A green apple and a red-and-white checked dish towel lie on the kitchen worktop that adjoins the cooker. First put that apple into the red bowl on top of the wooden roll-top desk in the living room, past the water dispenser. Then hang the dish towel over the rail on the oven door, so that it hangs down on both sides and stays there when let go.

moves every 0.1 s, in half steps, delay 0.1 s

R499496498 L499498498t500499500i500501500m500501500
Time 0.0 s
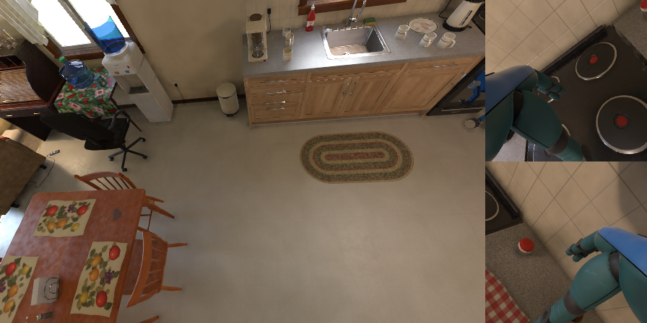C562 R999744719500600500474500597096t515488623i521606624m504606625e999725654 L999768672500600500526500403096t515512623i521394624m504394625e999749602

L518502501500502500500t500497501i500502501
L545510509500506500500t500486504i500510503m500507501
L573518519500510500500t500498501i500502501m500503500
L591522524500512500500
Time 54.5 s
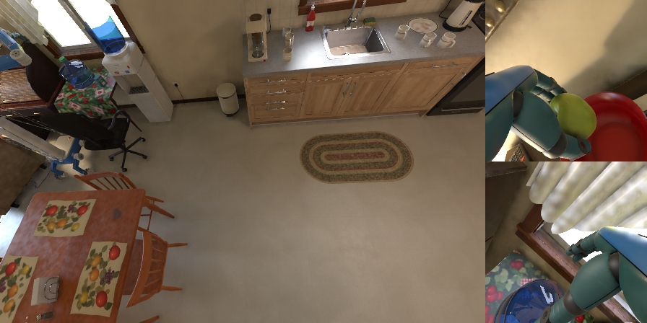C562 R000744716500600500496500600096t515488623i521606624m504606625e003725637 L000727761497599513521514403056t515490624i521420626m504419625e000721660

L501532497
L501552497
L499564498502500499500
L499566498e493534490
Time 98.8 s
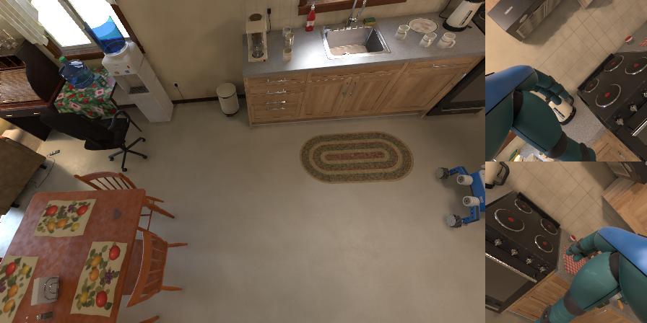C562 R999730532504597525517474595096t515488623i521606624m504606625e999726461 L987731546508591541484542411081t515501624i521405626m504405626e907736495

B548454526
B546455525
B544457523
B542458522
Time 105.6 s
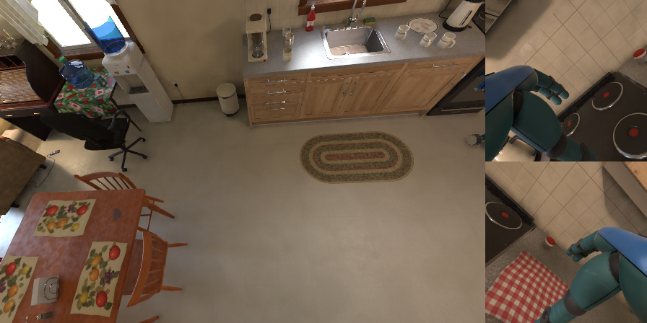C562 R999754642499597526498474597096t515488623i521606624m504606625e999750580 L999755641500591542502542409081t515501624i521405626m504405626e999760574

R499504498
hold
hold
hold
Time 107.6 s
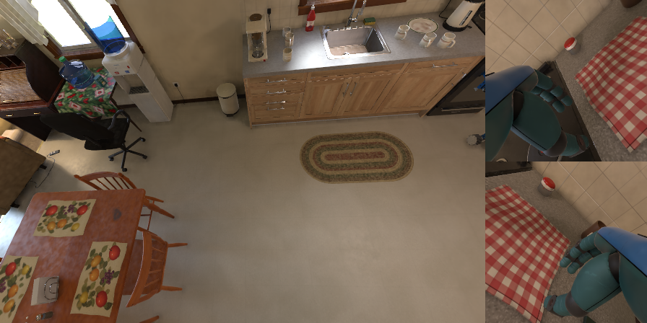C562 R999795662499600504500496600049t515515624i521579625m504579625e999762561 L999793661499600508501508400049t515485624i521421626m504421625e999766595

R515564515493500499500 L528572520488502498500
R504554509 L508564514490500498500
R499542507497502499500 L499552509495500498500
R497524503497500499500 L497528503497500499500
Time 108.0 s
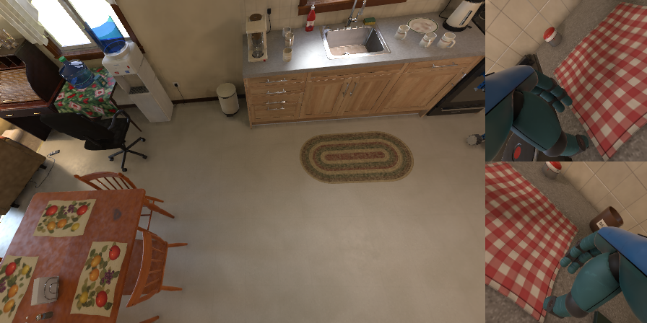C562 R999808665500600500500500600050t515515624i521579625m504579625e999766563 L999807665500600500500500400049t515485624i521421626m504421625e999769593

hold
hold
hold
hold
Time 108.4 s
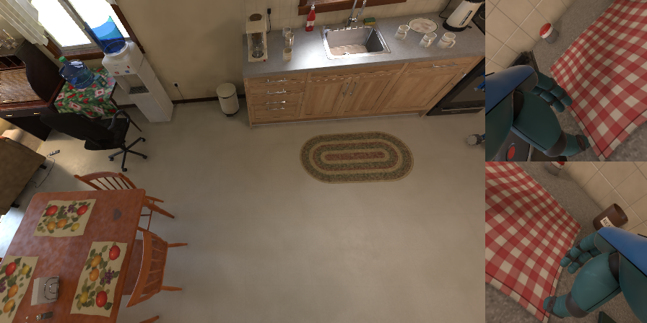C562 R999809665500600500500500600050t515515624i521579625m504579625e999767563 L999808665500600500500500400049t515485624i521421626m504421625e999769593

hold
R497496497
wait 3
R500510500 L499512498
R504538505 L504540500499498498500
R508558508502498499500 L508560499499496498500
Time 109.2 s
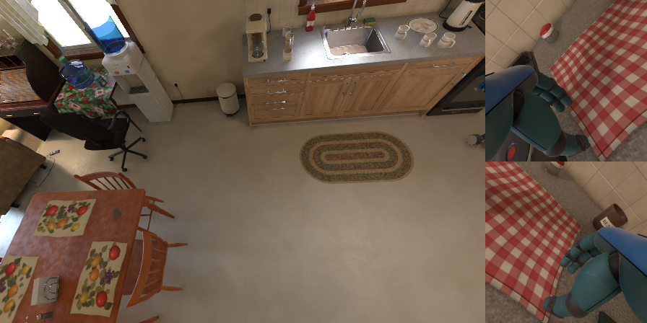C562 R999810665500600500500500600050t515515624i521579625m504579625e999768563 L999811665500600500500500400049t515485624i521421626m504421625e999771592

R508558509502496499500 L509560501
R507542506 L504546500500498500500
R500522500 L499524498
R498506496 L498508496
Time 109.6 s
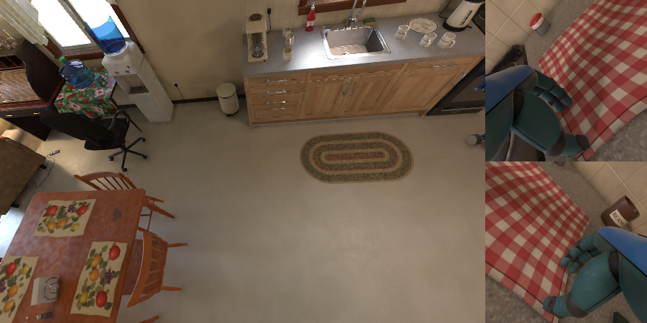C562 R999822667500600500498500600050t515515624i521579625m504579625e999772563 L999822666500600499502499400049t515485624i521421626m504421625e999774590

R497502497 L498502494
R497502499 L497502497
R497504499 L497504499
L497504499
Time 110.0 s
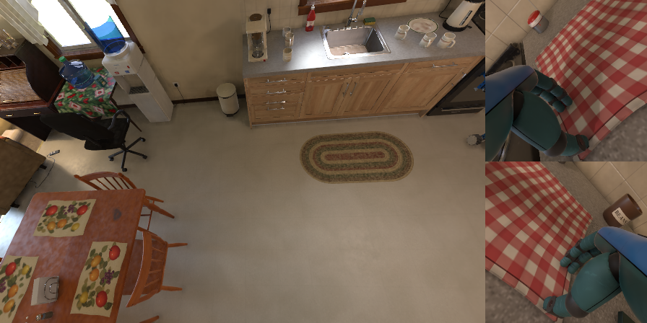C562 R999823667500600500498500600050t515515624i521579625m504579625e999773563 L999823665500600500502500400049t515485624i521421626m504421625e999775590

hold
hold
R499498498 L498500496i500500499
R499502498 L498502496
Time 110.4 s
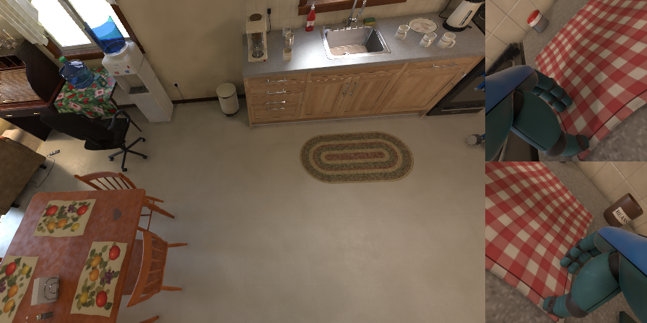C562 R999823667500600500498500600050t515515624i521579625m504579625e999773563 L999824665500600500502500400049t515485624i521421626m504421625e999775590

R499504498 L498502496
R497504499 L498502496
R497504499 L499504498
R499504498
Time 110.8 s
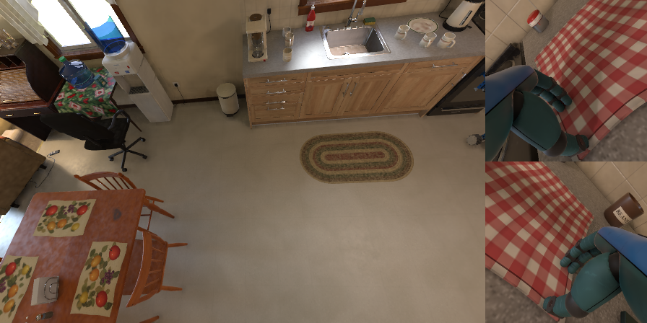C562 R999824667500600501498499600050t515514624i521579625m504579625e999774563 L999824665500600500502500400049t515485624i521421625m504421625e999775590

R499506498
Li500500501
Lt500500501m500500501
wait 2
Rt500505500i500495500m500495500 Lt500495500i500505500m500505500
hold
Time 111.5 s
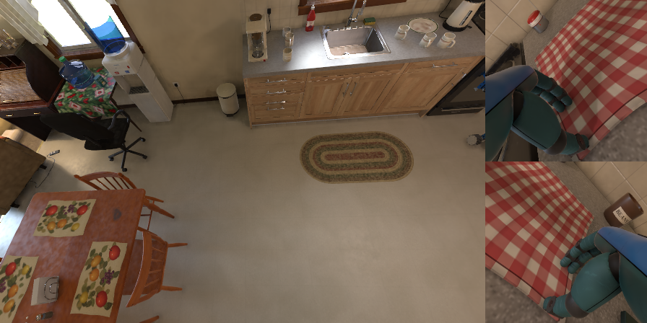C562 R999824667500600501498499600050t515515624i521579625m504579625e999774563 L999824665500600500502500400049t515485625i521421626m504421626e999775590

Rt500505500i500495500m500495500 L497506499t500495500i500506500m500506500
Rt500505500i500495500m500495500 Lt500495500i500506500m500505500
Ri500495500m500495500 Lt500495500i500507500m500505500
Rt500504500i500495500m500495500 Lt500494500i500507500m500505500
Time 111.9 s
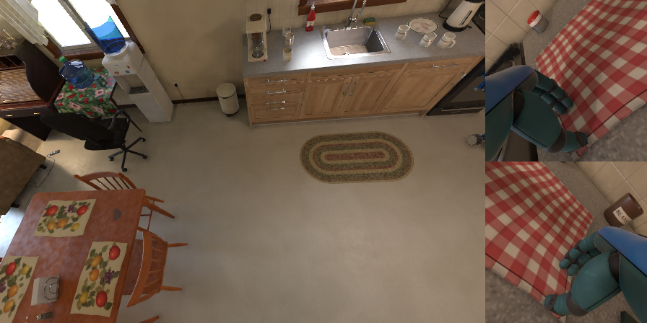C562 R999824667500600501498499600040t515519624i521574625m504573625e999774563 L999824665500600500502500400038t515480625i521427626m504427625e999775590

Rt500505500i500495500m500495500 Lt500494499i500507499m500505500
Ri500495500m500495500 Lt500493499i500508499m500505500
R499508498t500505500i500495500m500495500 Lt500494499m500505500
Rt500506500i500494500m500495500 Lt500495500i500506500m500505500
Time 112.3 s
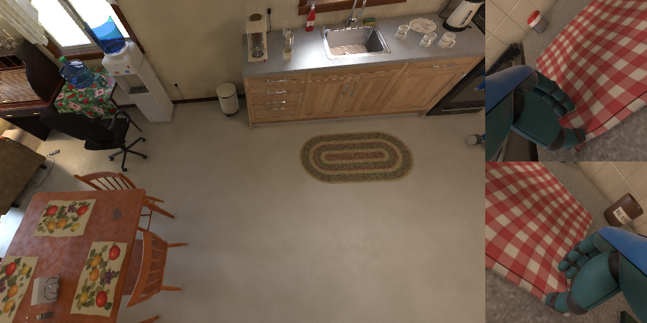C562 R999824667500600501498499600033t515521625i521570626m504567625e999774563 L999824665500600500502500400026t515475625i521434626m504433625e999775590

R499506498t500506500i500494500m500495500 Lt500495500i500505500m500504500
Rt500502500i500493500m500495500 Lt500495500i500506500m500504501
R499508498i500498499m500495500 Lt500494500i500507500m500504501
Rm500495500 L497508499t500494499i500507499m500504500
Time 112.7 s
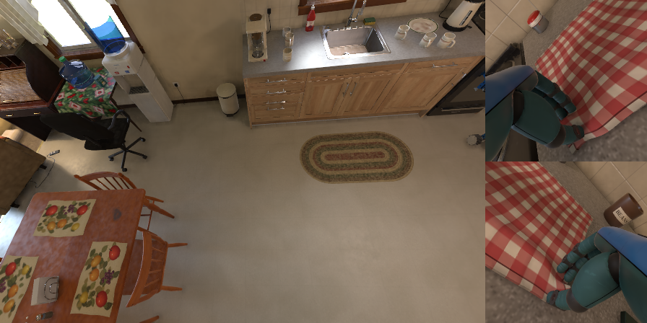C562 R999824667500600501498499600026t515523625i521566626m504561626e999774563 L999824665500600500502500400017t516471625i521438626m504439625e999775590

Rm500494499 Lt500493499i500508499m500505500
R499506498m500494500 L497506497t499493499i500507499m500505500
Rm500495500 Li500503499m500505500
Rm500495500 Lt499494500i500501499m500505500
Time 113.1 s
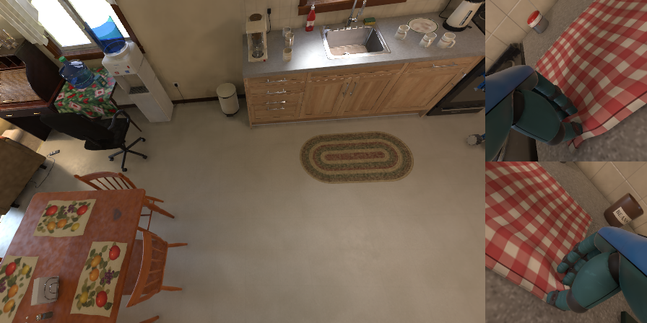C562 R999824667500600501498499600023t514523625i521566625m504555626e999774563 L999824665501600500502500400007t515466625i521444626m504444625e999775589

Rm500494499 Lt500495500m500505500
Rm500494499 Lt500498499i500502499m500501499
Rt501505499m500499499 L496508500t501486495i499510497m500505497
Rt502516497i500493498m500497498 Lt502475490i498517494m500509496
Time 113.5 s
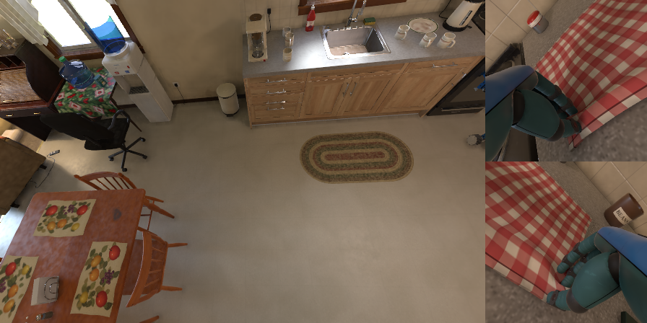C562 R999824667500600501498499600020t514523625i521566625m504550625e999774563 L999824665501600500502500400004t516464625i521445625m504446625e999775589

R501508497t503527492i499485496m500493496 Lt503468485i498521491m501512495
Rt504533488i499481493m501490495 L496506500m501511495
Ri499485494m501490495 Li500520490
R500504500
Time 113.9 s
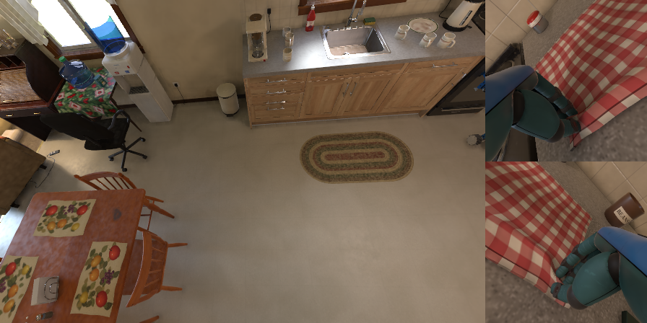C562 R999824667500600501498499600001t517536622i520556623m505549625e999774563 L999824665501600500502500400000t516463625i521448625m504448625e999775590

Rt502523490i500488496m500489495 Lt503468485
Rt502524490m501488495
Ri500487495m500487494
R499498498t502526489i499487495 L496500500
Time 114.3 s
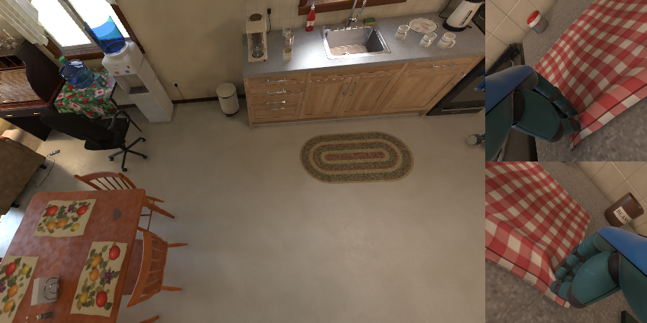C562 R999824667500600501498499600000t517537623i521555623m504549625e999774563 L999824665501600500502500400000t516463624i520448625m504448625e999775590

R499476498i499486494 L496478500
R498450496 L495452498
R498418494t501526488 L495420493
R494402485 L496404485501498502500m501510495
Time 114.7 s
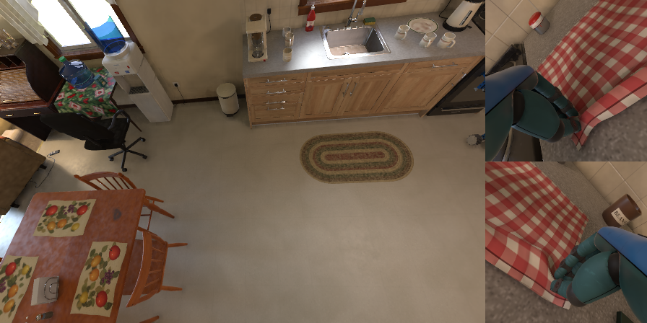C562 R999818667500600500498500600000t518538623i521553623m506549626e999770563 L999818665500600499502499400000t516463624i520448625m504448625e999772591

R491396473 L493396475
R491396463498500501500 L491398465
R490400456 L488402457e480468513
R490402452t500523489i499491496 L488404453e473452518
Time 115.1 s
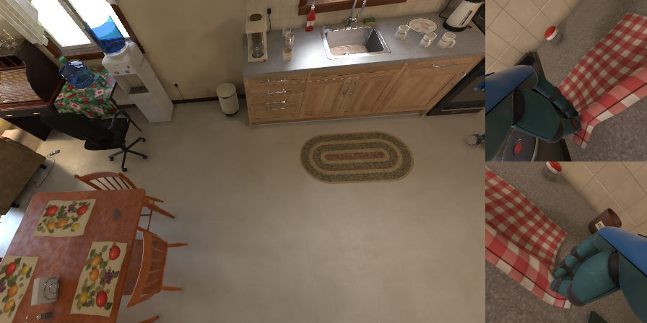C562 R999798662500600500498500600000t519541622i521549621m506548626e999761561 L999798660500600500503500400000t516463624i520448625m504448625e999767594

R489404450 L488404451500502500500e476446519
R489404448 L488404451e485452515
R489404448 L489404450e491458510
R489410450t500524489 L490412452
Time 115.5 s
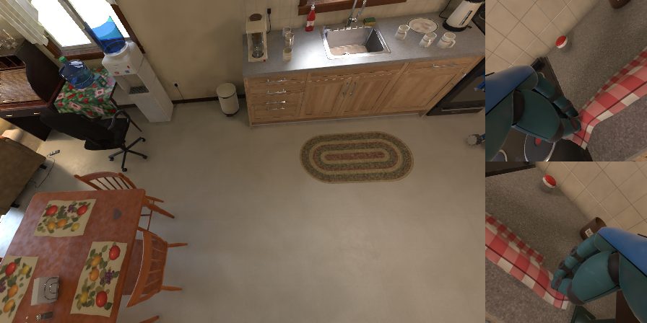C562 R999778652500600500498500600000t519540622i522550622m506548626e999752557 L999778650500600501502501400000t516463624i520447625m504448625e999757597

R490418456 L491420458
R491434465 L490436467e499462507
R494460481i498490495 L493462479e498470505
hold
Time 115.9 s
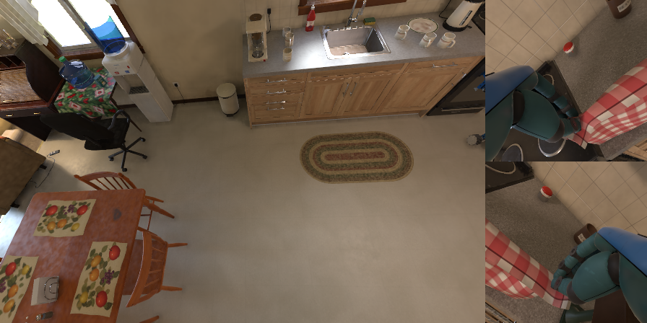C562 R999764644500600500498500600000t519541623i522550622m506549626e999746555 L999764643500600500502500400000t516463624i520447625m504448625e999750598

L497498499
Ri500489495
hold
hold
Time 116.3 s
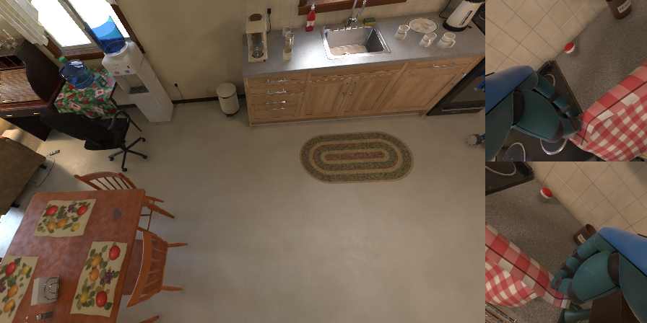C562 R999763644500600499498501600000t519541623i520550622m506549626e999746555 L999764643500600500502500400000t516463624i520447625m504448625e999750598

hold
hold
hold
hold
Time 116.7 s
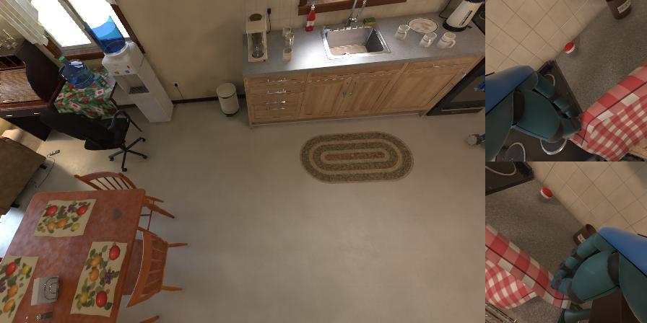C562 R999763644500600500498500600000t519541623i521550622m506549626e999746555 L999763642500600500502500400000t516463624i520447625m504448625e999750598

hold
hold
hold
hold
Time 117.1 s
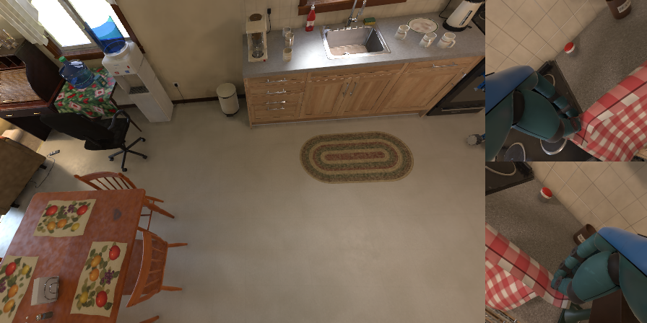C562 R999763644500600499498500600000t519541623i521550622m506549626e999746555 L999764643500600500502500400000t516463624i520447625m504448625e999750598

hold
hold
hold
hold
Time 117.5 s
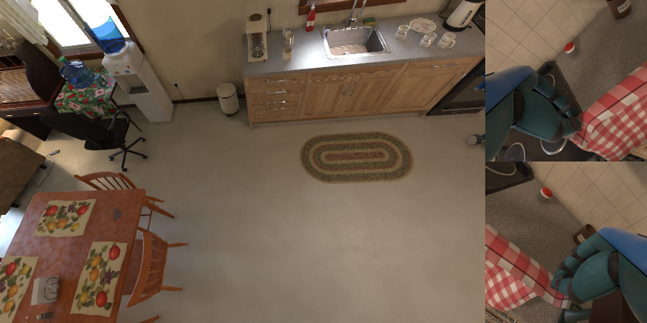C562 R999763644500600499498500600000t519541623i521550622m506549626e999746555 L999764643500600500502500400000t516463624i520447625m504448625e999750598

hold
hold
hold
hold
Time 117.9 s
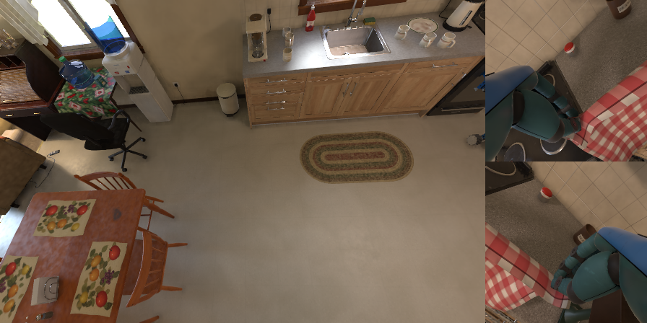C562 R999763644500600500498500600000t519541623i521550622m506549626e999746555 L999764643500600500502500400000t516463625i520447625m504448625e999750598

hold
hold
hold
hold
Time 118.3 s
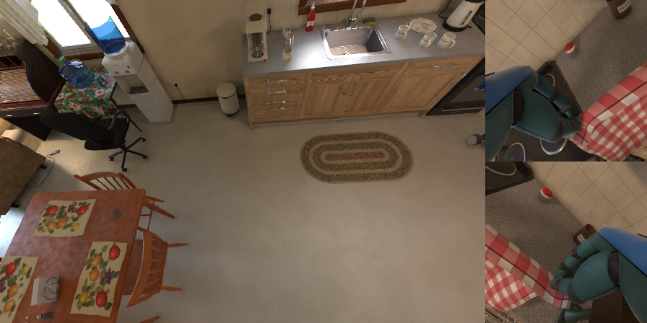C562 R999763644500600500498500600000t519541623i521550622m506549626e999746555 L999764643500600500502500400000t516463624i520447625m504448625e999750598

hold
hold
hold
hold
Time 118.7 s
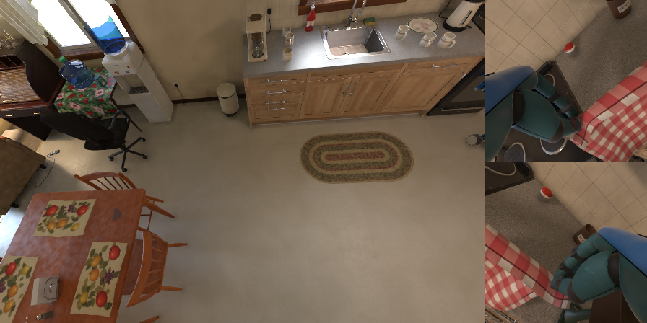C562 R999763644500600500498500600000t519541623i521550622m506549626e999746555 L999764643500600500502500400000t516463624i520447625m504448625e999750598

hold
hold
hold
hold
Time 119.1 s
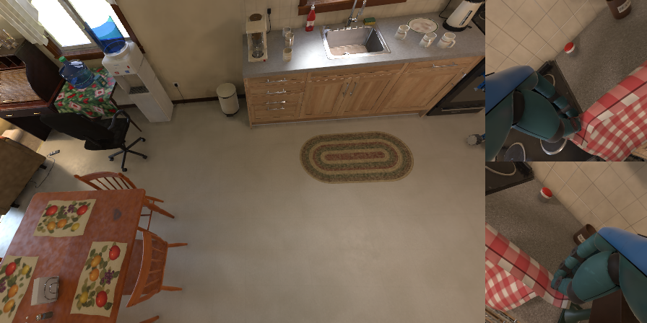C562 R999763644500600500498500600000t519541623i521550622m506549626e999746555 L999764643500600500502500400000t516463624i520447625m504448625e999750598

hold
hold
hold
hold
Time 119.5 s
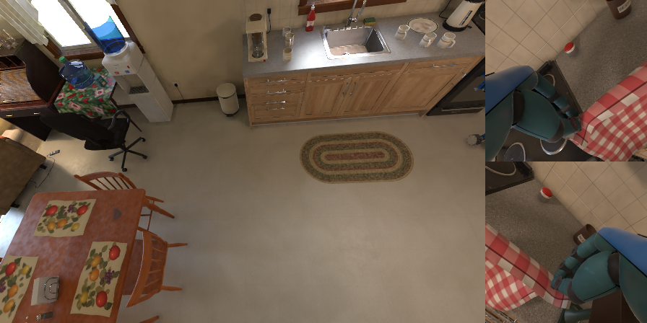C562 R999763644500600500498500600000t519541623i521550622m506549626e999746555 L999764643500600500502500400000t516463624i520447625m504448625e999750598

hold
R470498485500502500500 L470498485e466492502
R440500471 L441500473497502499500e426480501
R414500461497500499500 L413500464e401466497
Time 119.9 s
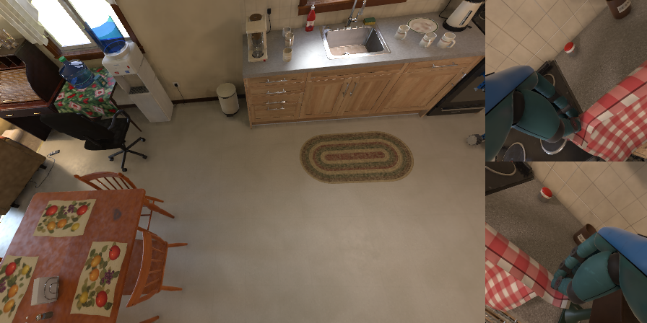C562 R999764642499600499499501600000t519541623i521550622m506549626e999747557 L999764641499600500502500400000t516463624i520447625m504448625e999748598

R400500456497500497500e480502535 L400500456496500500500e393458489
R395502454496500500500 L394500452496500500500e384450478
R398502455496500500500 L397502453494500501500
R403504457496500500500 L400504456494500501500e392454457
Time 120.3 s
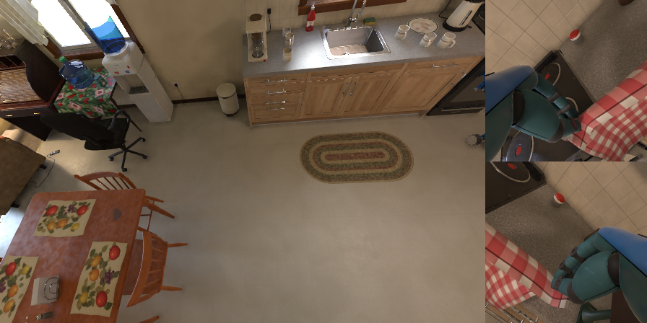C562 R999765634500600497499503600000t519541623i521550622m506549626e999748565 L999765633500600498502498400000t516463625i520448625m504448625e999741594

R400506460 L400508460e394464450
R400516469498500501500 L399512472496500500500
R397524479497500499500e440504563 L398524481
R393530489496500500500e436496564 L396530490
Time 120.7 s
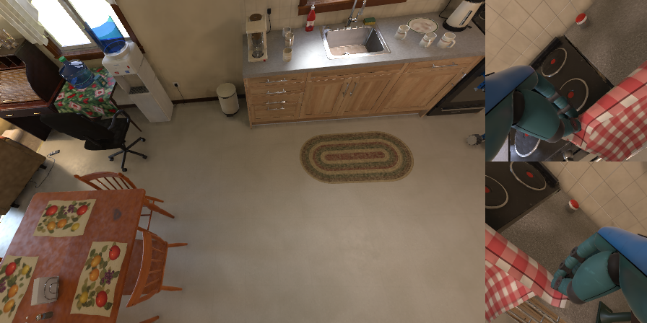C562 R999767627500600496499504600000t519541623i521550622m506549626e999750578 L999767626500600495502495400000t516463625i520448625m504449625e999738583

R393532494e428496561 L395534493497500499500
R395534495e428492555 L395534495
R399530493e425492549 L398528496498500501500e431512416
R401534492e418504546 L398534491e436506417
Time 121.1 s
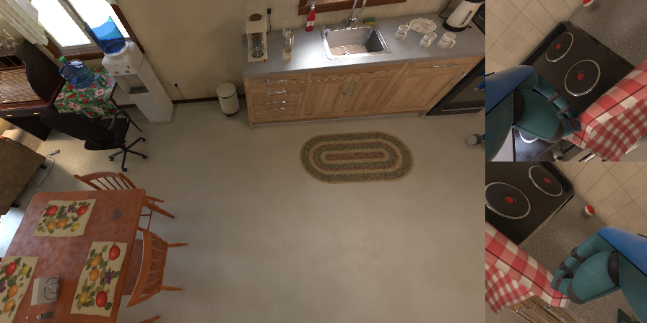C562 R999775626501600494499506600000t519541623i521550622m506549626e999748589 L999775625501600493501493400000t516463625i520448625m504449625e999740567

R399534493498500501500 L399534493498500501500
R400532495 L400532495
R400532495 L400532495
R400532495 L400532495
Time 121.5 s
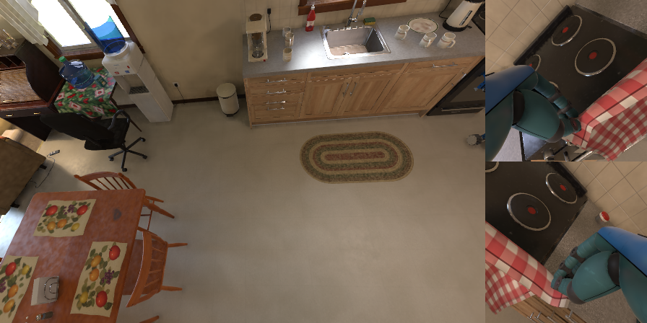C562 R999782625501600492499508600000t519541623i521550622m506549626e999751597 L999782624500600492501492400000t516463625i520448625m504449625e993738548

R402534494 L402532494498500501500
R402532501499500503500 L403530502
R408528513 L407528516
R426520541e427494503 L426518541
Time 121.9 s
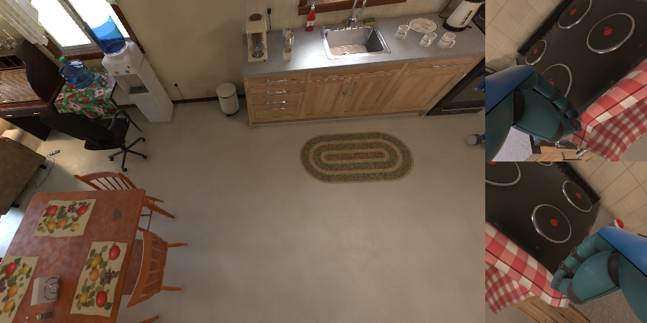C562 R999789625501600491499509600000t519541623i521550622m506549626e999754600 L999789624500600491501491400000t516463625i520448625m504449625e990733535

R446510567 L447508564
R465500576 L466502573500500500500
R477498569 L478498566
R486496554 L485496552
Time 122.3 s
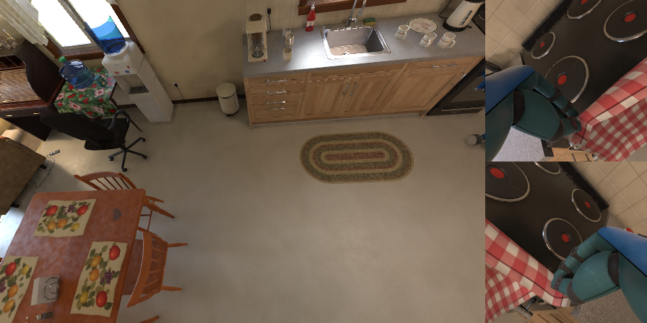C562 R999792638501600491499509600000t519541623i521550622m506549626e999751600 L999792637501600491501491400000t516463625i520448625m504449625e991739543

R491494539 L488494538
R495494519 L493494518
R501494506
L503496497
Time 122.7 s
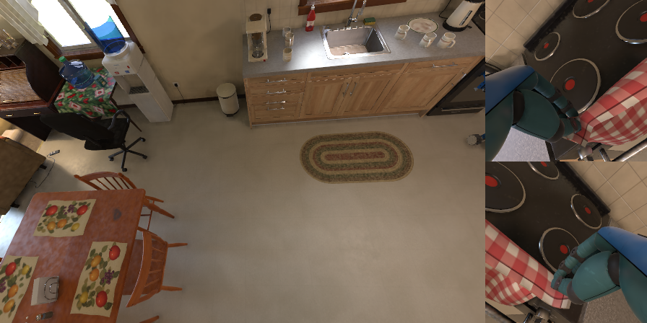C562 R999792645500600491499509600000t519541623i521550622m506549626e999751600 L999792644500600491501491400000t516463625i520448625m504449625e993741547

hold
hold
hold
R506498498 L504496498
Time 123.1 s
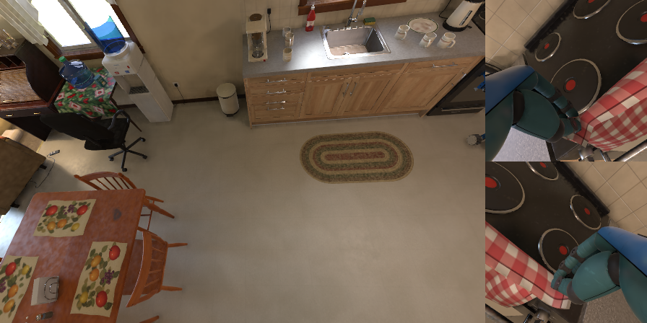C562 R999792645500600492499508600000t519541623i521550622m506549626e999751600 L999792644500600491501491400000t516463625i520448625m504449625e993741547

R507498497 L506496499
hold
hold
hold
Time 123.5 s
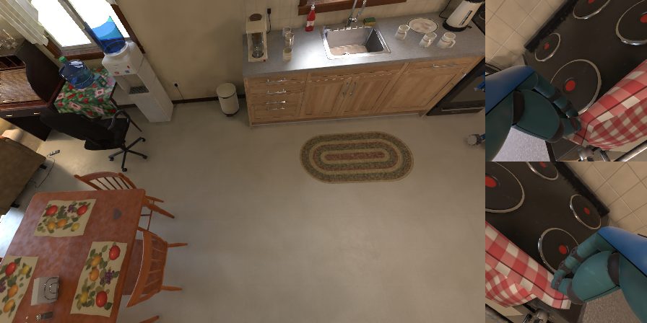C562 R999792645500600492499508600000t519541623i521550622m506549626e999751600 L999792644500600491501491400000t516463625i520448625m504449625e993742547

hold
hold
hold
hold
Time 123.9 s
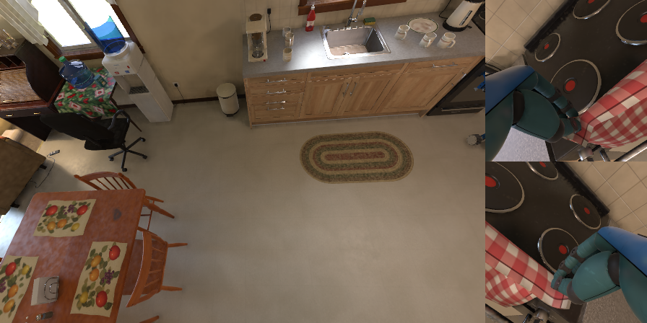C562 R999792645500600492499508600000t519541623i521550622m506549626e999751600 L999792644500600491501491400000t516463625i520448625m504449625e993742547

hold
hold
hold
hold
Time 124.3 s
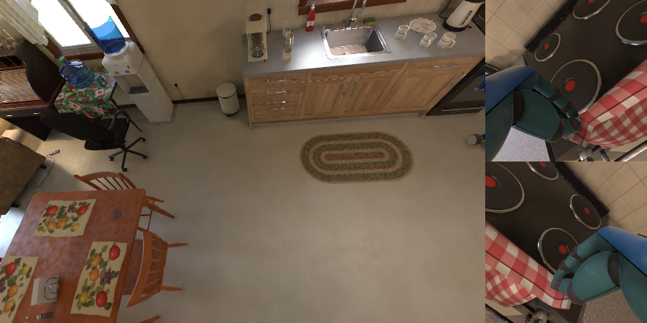C562 R999792645500600492499508600000t519541623i521550622m506549626e999751600 L999792644500600491501491400000t516463625i520448625m504449625e993742547

R508514499 L507514497
R515534500 L514534496
R522556499 L518556497
R521568498502500499500 L520566496503500501500e502522506
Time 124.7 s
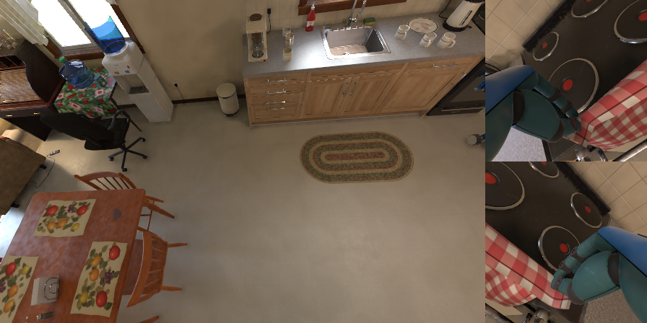C562 R999797645500600492499508600000t519541623i521550622m506549626e999755599 L999797644500600491501491400000t516463625i520448625m504449625e993745548

R515574485506500499500e515536494 L515574485509500501500e497522488
R508576473513500499500 L508572473513500501500
R503570462517498499500 L505572461517500499500
R501574456518500501500 L504572459518500501500
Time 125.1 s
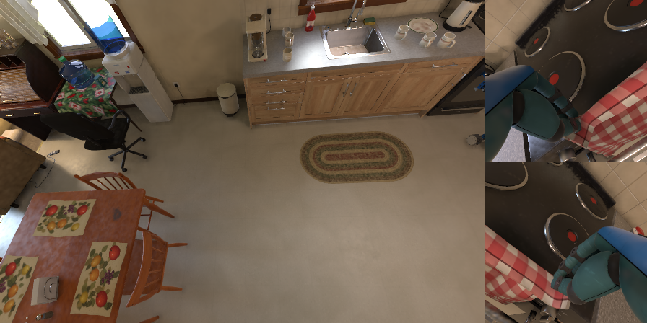C562 R999813643501600497499503600000t519541623i521550622m506549626e999763597 L999813641500600497502497400000t516463624i520447625m504449625e992749543

R500570459518500501500 L504570459518500501500
R500574459518500501500 L505574461518500501500
R500572461518500501500e495540483 L505572461520500500500i499521490
R500574459520500500500e492540482 L506572458520500500500
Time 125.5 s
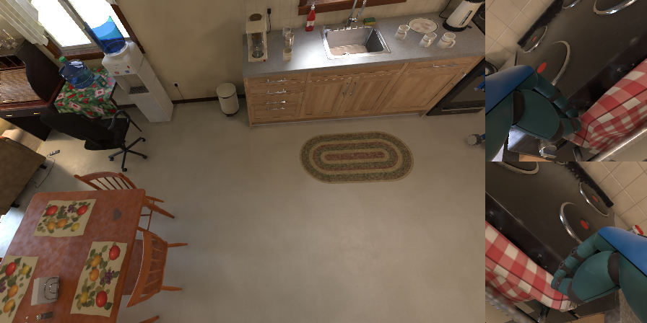C562 R999828635500599510499490599000t519541623i521550622m506549626e999773594 L999828634500599510502510401000t516463624i520447625m504448625e990756535

R501570456520500500500e487542480 L506570454522500499500
R500568450522500499500e484546474 L505568452522500501500m501510494
R500562445524500500500e481546471 L507564445524500500500t503468485
R499560442524500500500e478548468 L507560440524500500500
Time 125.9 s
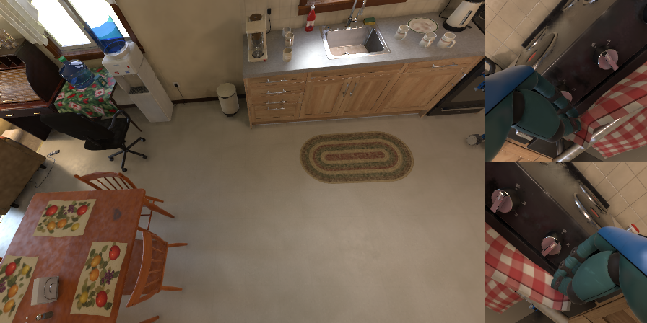C562 R999843626500597525499475597000t519541623i521550622m506549626e999782589 L999843625500597525502525403000t516463624i521447625m505448625e992770522

R500562445522500501500e477546466 L505560446524500500500
R500568454522500499500e473546464 L503566457523500503500
R501566471518500501500e472542464 L503566471519500503500
R501562482515500500500e474536465 L503564481516500502500
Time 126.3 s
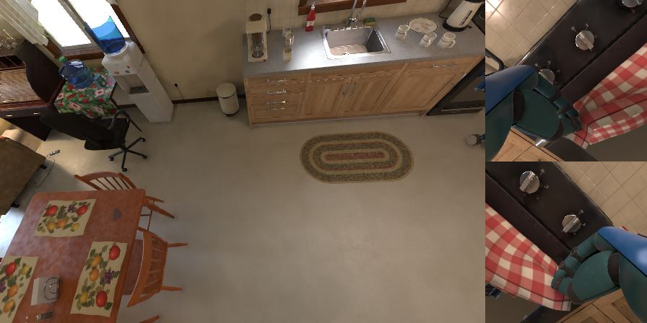C562 R999857617500592540499460592000t519541622i521550623m506549626e999791582 L999857616500592540502540408000t516462624i521447626m506448626e999788505

R503552492511500500500e478528470 L501552493512500502500
R502542495506500499500e481522476 L503542497509500501500
R501522497504500500500 L502520499
hold
